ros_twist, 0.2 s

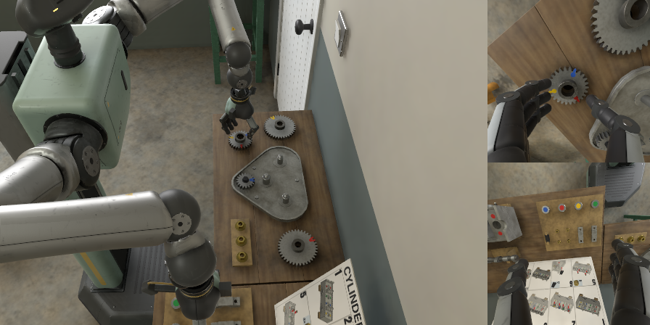R 354 -501 283, 0 0 -100, 0 100 0, 126, tips 0 -75 145, 23 74 147, 0 74 147, -23 74 147. L 435 186 59, 0 0 -100, 82 -57 0, 55, tips 0 37 145, 23 -35 147, 0 -36 147, -23 -35 147. Base. Camera 432 -778 1093, 1 62 -78, 100 -2 -1

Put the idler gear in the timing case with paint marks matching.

right_twist: {linear: {x: 0.000, y: 0.000, z: 0.000}, angular: {x: 0.00, y: 0.00, z: 0.00}}
right_gripper: {position: 0.126}
right_thumb: {thumb_x: 0.000, thumb_y: 0.000, thumb_z: 0.000}
right_index: {index_x: 0.000, index_y: 0.000, index_z: 0.000}
right_middle: {middle_x: 0.000, middle_y: 0.000, middle_z: 0.000}
right_ring: {ring_x: 0.000, ring_y: 0.000, ring_z: 0.000}
left_twist: {linear: {x: -0.004, y: 0.006, z: -0.045}, angular: {x: 0.00, y: -0.04, z: -0.50}}
left_gripper: {position: 0.056}
left_thumb: {thumb_x: 0.000, thumb_y: 0.000, thumb_z: 0.000}
left_index: {index_x: 0.000, index_y: 0.000, index_z: 0.000}
left_middle: {middle_x: 0.000, middle_y: 0.000, middle_z: 0.000}
left_ring: {ring_x: 0.000, ring_y: 0.000, ring_z: 0.000}
cmd_vel: {linear: {x: 0.000, y: 0.000}, angular: {z: 0.00}}
